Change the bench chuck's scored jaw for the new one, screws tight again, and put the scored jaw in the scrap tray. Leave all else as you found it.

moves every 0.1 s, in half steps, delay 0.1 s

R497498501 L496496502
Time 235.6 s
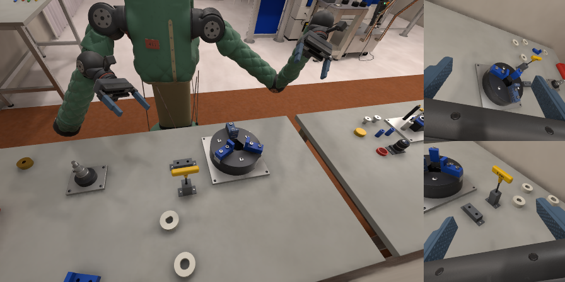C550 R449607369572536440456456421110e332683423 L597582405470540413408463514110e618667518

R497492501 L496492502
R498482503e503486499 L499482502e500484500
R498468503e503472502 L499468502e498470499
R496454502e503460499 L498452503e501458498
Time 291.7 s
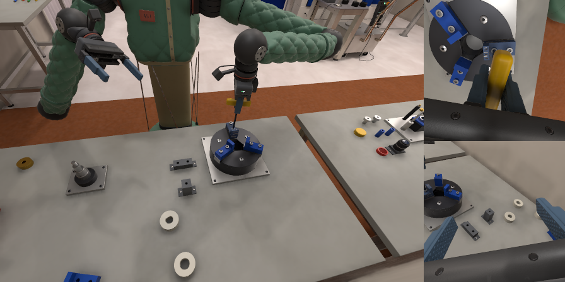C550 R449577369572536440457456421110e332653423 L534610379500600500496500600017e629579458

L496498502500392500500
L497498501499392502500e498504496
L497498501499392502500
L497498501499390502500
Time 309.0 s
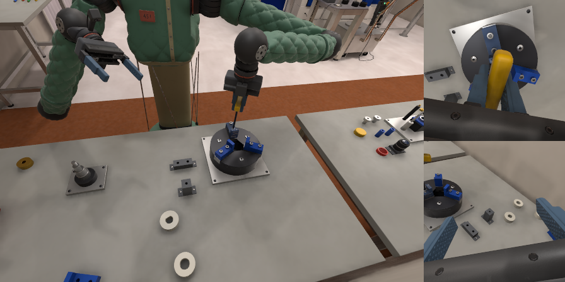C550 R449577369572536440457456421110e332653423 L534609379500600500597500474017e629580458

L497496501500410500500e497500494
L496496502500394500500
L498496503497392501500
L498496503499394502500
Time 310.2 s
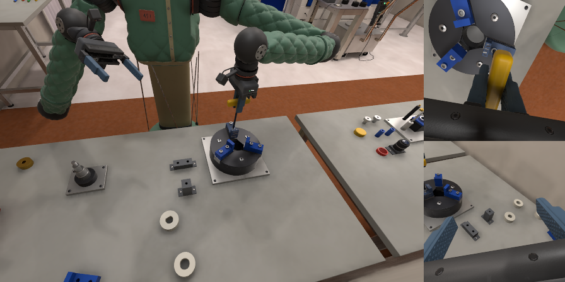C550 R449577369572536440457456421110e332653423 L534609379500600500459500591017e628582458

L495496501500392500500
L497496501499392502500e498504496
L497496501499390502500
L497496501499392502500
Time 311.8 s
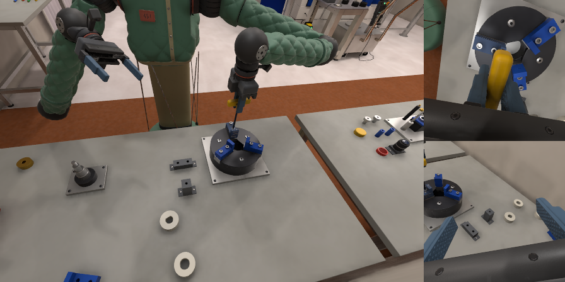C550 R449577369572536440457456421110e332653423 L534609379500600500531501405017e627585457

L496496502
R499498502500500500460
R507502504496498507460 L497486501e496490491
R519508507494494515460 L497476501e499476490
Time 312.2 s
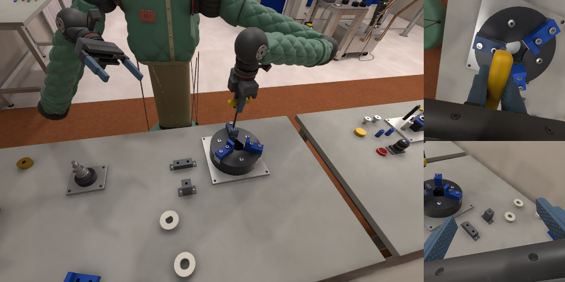C550 R449577369572537440457456421109e332653423 L534608379500600500531500405017e627585457

R532516509493490524460 L504460500498500499500e502464492
R546524513490486533460 L514452496495502497500e505470499
R562532517488478544460 L535460488488504493500e507476508
R574538520486472552464 L557480482484506488500
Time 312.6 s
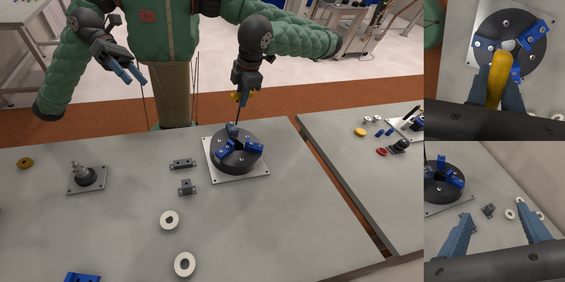C550 R458582371568547444475443422051e334647415 L536601378501600497530497405017e629578457

R582542522486468557500 L578494473477510484500
R584542523488464558500 L595502467470512480500
R579542523490460554500e570438430 L601506466469514478500
R578540524492458551500e577442438 L602506464470514476500
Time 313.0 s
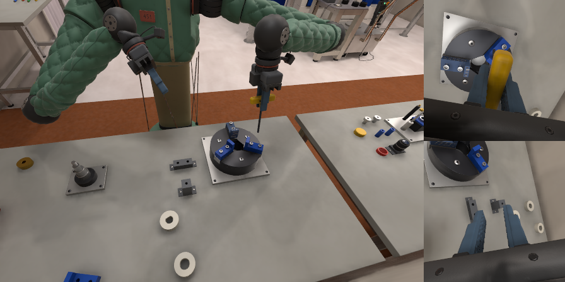C550 R476591375556568453520434428026e345632397 L554601371512597479521477405017e634575468

R579540523494456550500e582442441 L603506462469514473500
R579540523495454548500e588442447 L603506462469512473500
R581540524498450547500e591446453 L604504463469512473500
R579538523502448545500e591442458 L603504465469512473500
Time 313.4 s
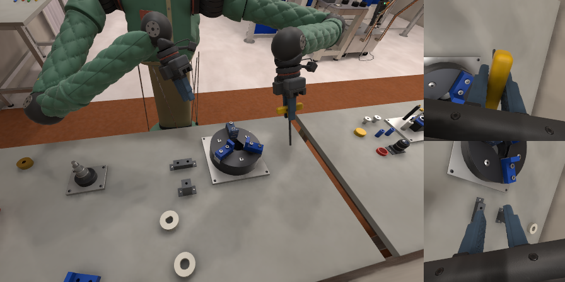C550 R494601379540585467566448446026e362619384 L577603362527586457506454411017e639572483

R578536524504448541500e581408452 L601502466470512471500
R578536524506446538500e571378449 L595502467472510472500
R578536522510446536500e587402465 L581500471476508477500
R576536521512444535500e600426479 L566500478481506480500
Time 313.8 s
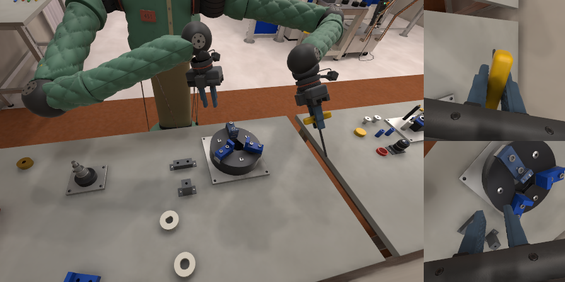C550 R512610383522596482594475478026e380599374 L599604355538569439488438423017e642569497

R575536522514446531500e602434487 L546500485486504485500
R569536521516450525500e600456498 L527498493492504491500
R548544516513462517500e577498507 L510496499496502495500
R529550510507476511500
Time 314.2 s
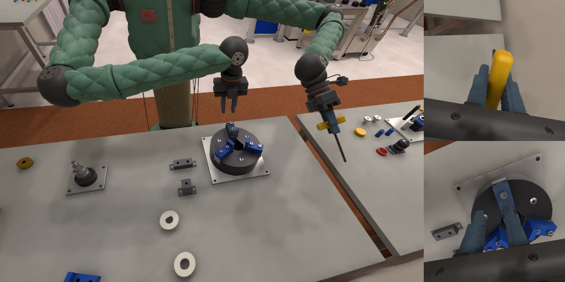C550 R529620388503600498599497514026e401585370 L609605351542560432480433429017e642568502

R510540506504490505500
R502526504
R499512502 L497496501
R499502502498500499500
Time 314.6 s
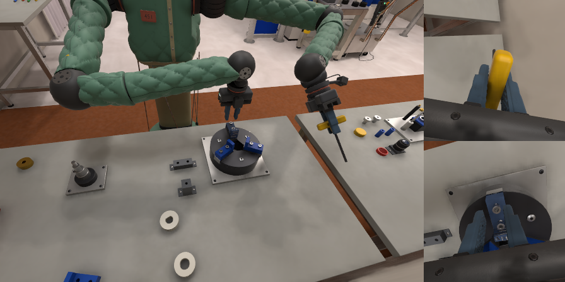C550 R531628388500600501598500521026e407588372 L608605351542560431480433429017e642568502

hold
hold
hold
L496496502
R496494502
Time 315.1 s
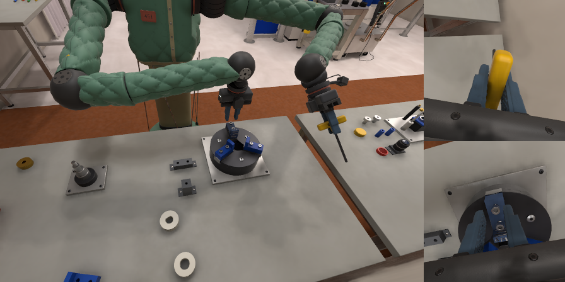C550 R532628388500600500598500522026e407588372 L609605351542560432480433429017e642568502

R495492504 L496496502
hold
R496496502
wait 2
R499504502
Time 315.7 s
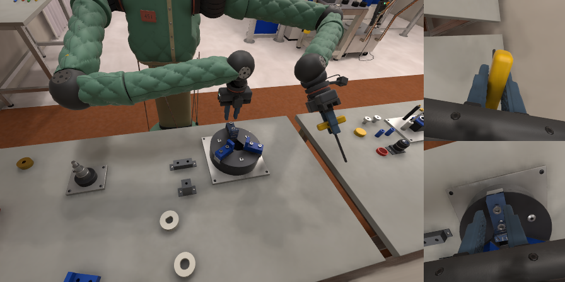C550 R531628389500600500598500522026e406588372 L609605351542560431480433429017e642568502

R500512500
R502522501500498500500
R502526501
R499524502
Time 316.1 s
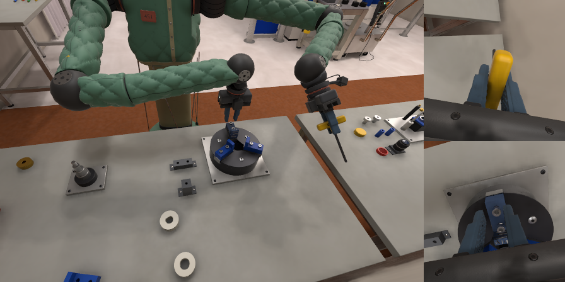C550 R531631388500600500598500522026e407589372 L609605351542560432480433429017e642568502

R498516503
hold
hold
R497496501498500499474
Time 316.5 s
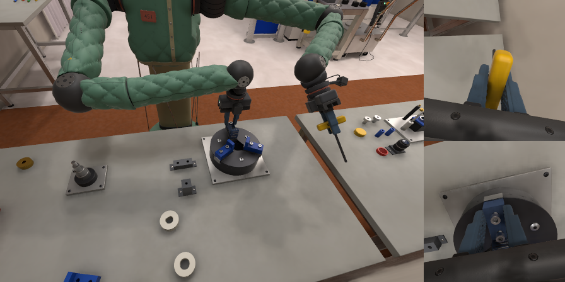C550 R532635388500600500597500522026e407591373 L609605351542560432480433429017e642568502

hold
R497498501500500500500
hold
hold
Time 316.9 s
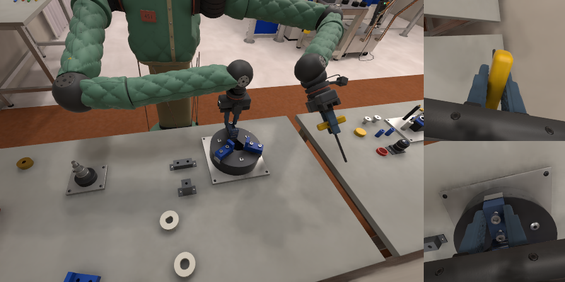C550 R532635388500600500597500522026e406591372 L609605351542560431480433429017e642568502

R498496503
hold
hold
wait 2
R496488502
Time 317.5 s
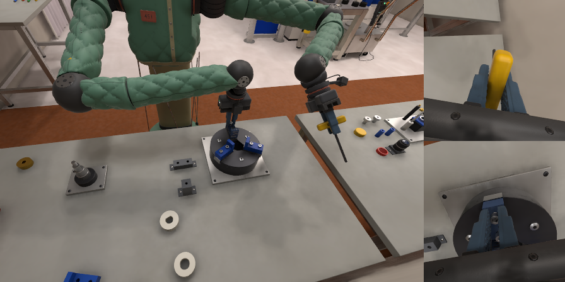C550 R532635388500600500597500522011e406591372 L609605351542560432480433429017e642568502

R496476502
R496458502
R497444501
R491442495e506480497
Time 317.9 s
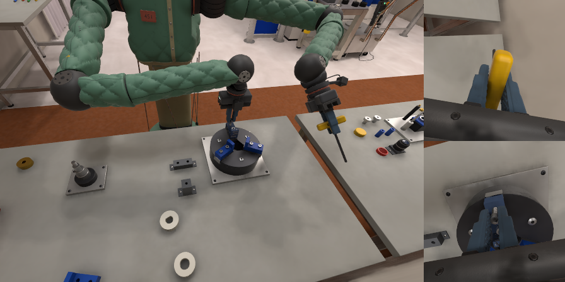C550 R531629388500600500597500522011e407589372 L608605351542560431480433429017e642568502

R482456487e495488497
R466478476e477496496
R452496463e461504496
R437514452
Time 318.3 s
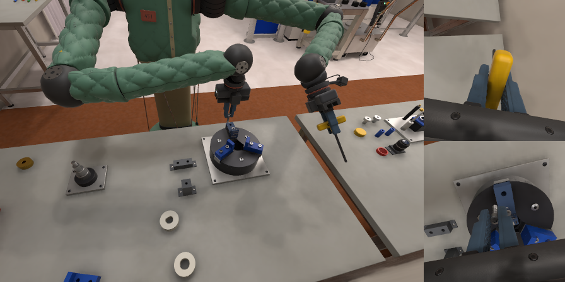C550 R526622384500600500597500522011e403585371 L609605351542560431480433429017e642568502

R427524446
R421528441
R423526442
R422526439
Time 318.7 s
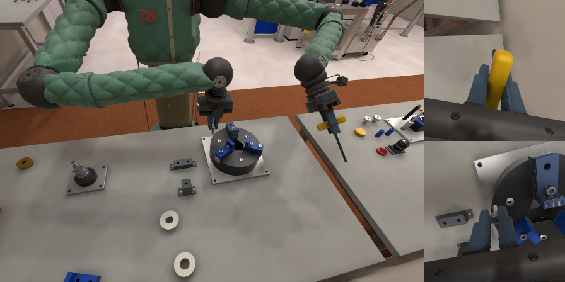C550 R511628372500600500597500522011e387587370 L608605351542560431480433429017e642568502

R422528439
R428528445
R436530451
R454538467
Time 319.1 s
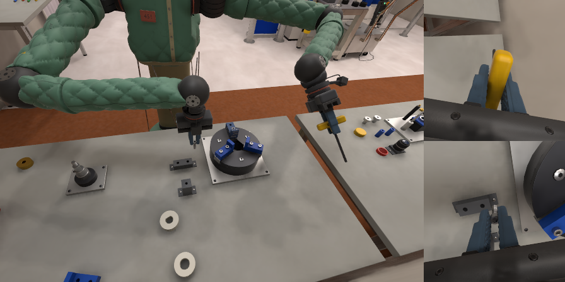C550 R495634359500600500597500523011e371588371 L609605351542560431480433429017e643568502

R473544480
R484538491
R494520499
R499508502
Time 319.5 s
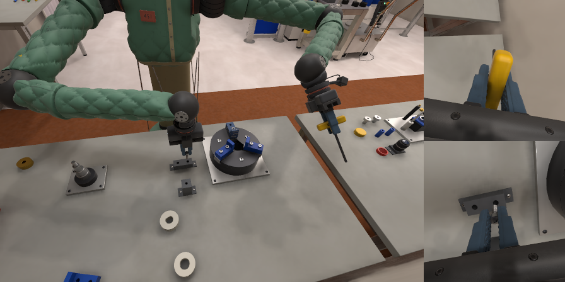C550 R490643355500600500597500522011e365592373 L609605351542560432480433429017e643568502

hold
R498496503
hold
hold
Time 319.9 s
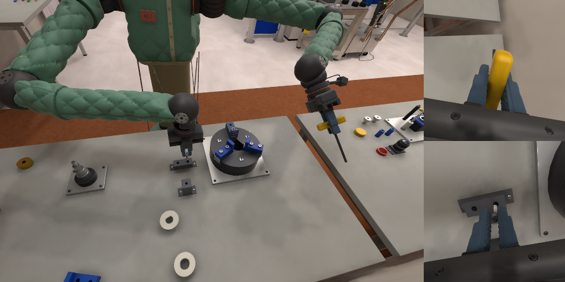C550 R490644355500600500597500522011e365592373 L609605351542560431480433429017e642568502

hold
hold
R501496503
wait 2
R497498501
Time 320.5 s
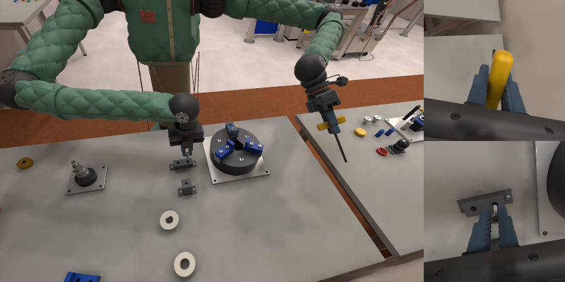C550 R490644355500600500597500522011e365592373 L609605351542560431480433429017e642568502

hold
R497500501
R499504502
R499508502e512516503
R498508499
R498508499
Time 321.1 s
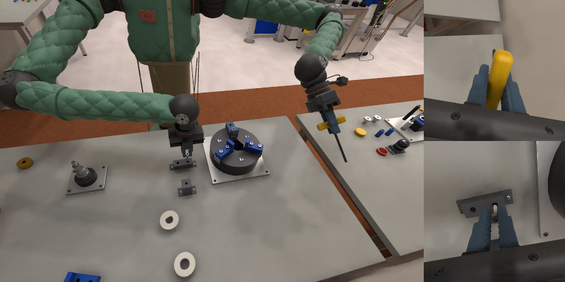C550 R491645355500600500597500522011e365593374 L609605351542560431480433429017e642568502

R497508501
R498508503
R499508502
R499508502
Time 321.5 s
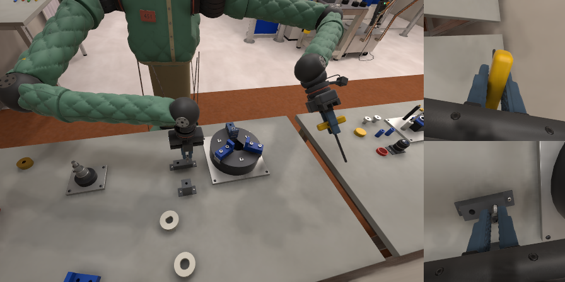C550 R490648354500600500597500522011e365595374 L609605351542560432480433429017e642568502

R497508501
R497508501
R496508502
R498508503
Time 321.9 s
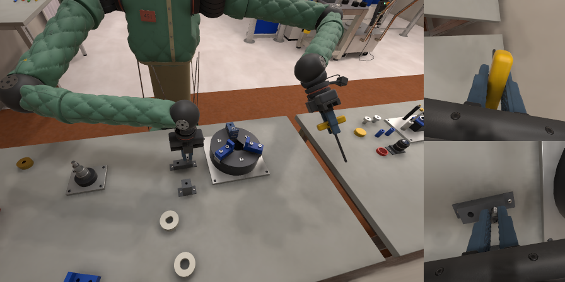C550 R491650354500600500597500522011e365596374 L609605351542560431480433429017e642568502

R499508502
hold
hold
R496498502500500500514
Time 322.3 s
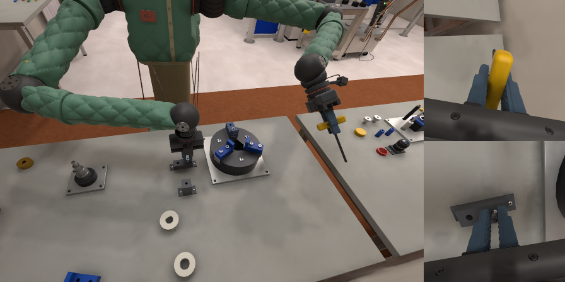C550 R491652354500600500597500522011e365597375 L609605351542560431480433429017e642568502

hold
hold
hold
hold
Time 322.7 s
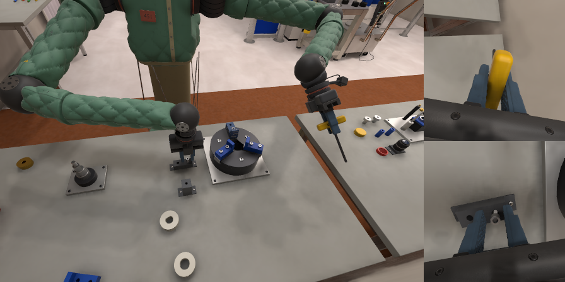C550 R490652354500600500597500522025e365597375 L609605351542560432480433429017e642568502

hold
R499488502
R499476502
R502456504
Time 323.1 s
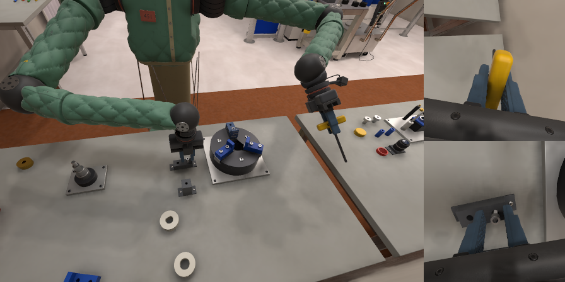C550 R490652354500600500597500522025e365597375 L609605351542560431480433429017e642568502

R511442509
R531438522
R550446533
R569450544
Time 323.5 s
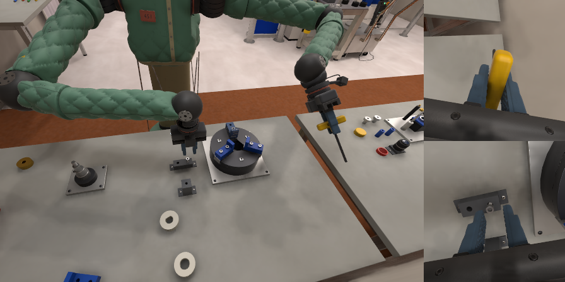C550 R494641356500600500597500522025e368592373 L609605351542560432480433429017e643568502

R576454548 L497496501
R580456553e591494495
R582454554
R578454552
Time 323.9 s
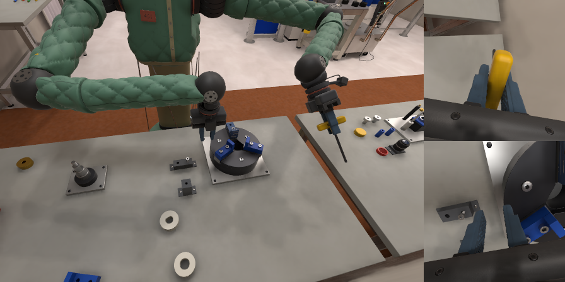C550 R510632366500600500597500522025e384588371 L609605351542560432480433429017e642568502

R577456551
R568466546498502499500
R552480537
R536500525
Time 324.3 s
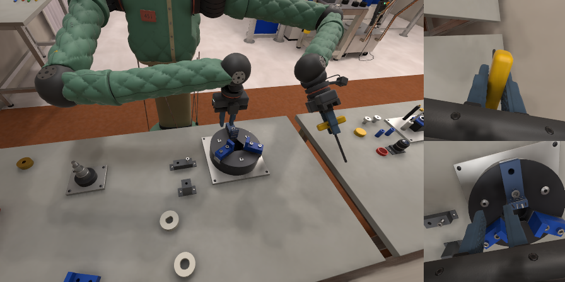C550 R527623377500600500598500522025e402584370 L608605351542560431480433429017e642568502

R521520516
R510526510
R502520504
R499510502
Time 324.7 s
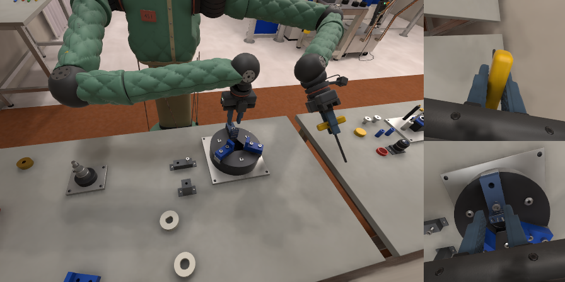C550 R533627380500600500598500521025e408585371 L608605351542560432480433429017e642568502

hold
R498498503
hold
hold
hold
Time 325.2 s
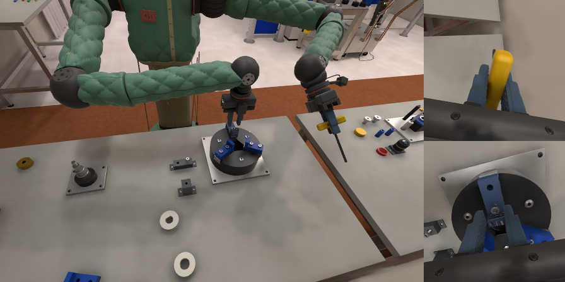C550 R534628381500600500598500521025e408586372 L608605351542560432480433429017e642568502

hold
R496496500
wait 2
R498498503
Re511512504
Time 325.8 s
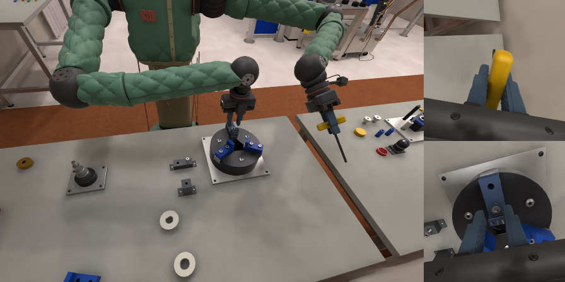C550 R533628380500600500598500521025e407586372 L608605351542560431480433429017e642568502

hold
hold
R499500502
R498508503500498500500
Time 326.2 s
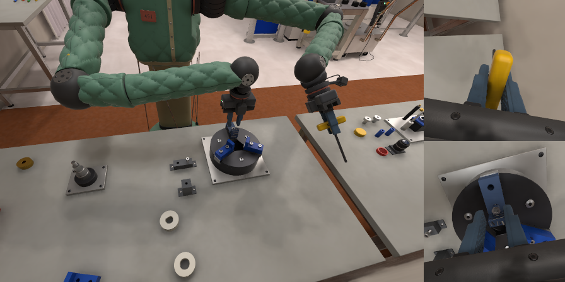C550 R533629380500600500598500521025e408587372 L608605351542560432480433429017e642568502

R498520503
R499526502
R499522502
R498514503
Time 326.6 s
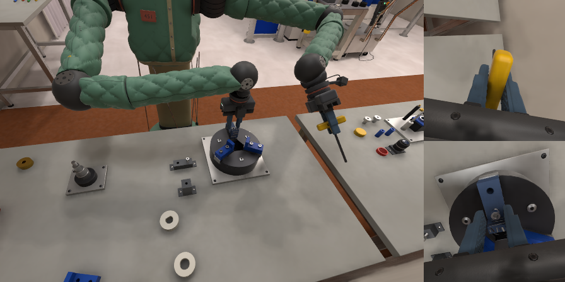C550 R533633381500600500597500522025e408589372 L608605351542560431480433429017e642568502

hold
hold
R497496501501500498474
hold
